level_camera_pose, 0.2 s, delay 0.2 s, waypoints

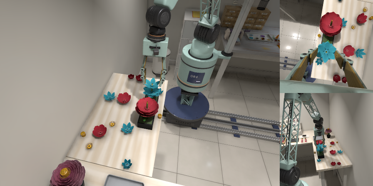R 70 600 706, -3 99 -16, -98 0 19, 80. Base. Camera 788, 0 70 71, 100 0 0
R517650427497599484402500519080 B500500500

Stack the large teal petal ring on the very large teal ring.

R517651427496599485402500520074
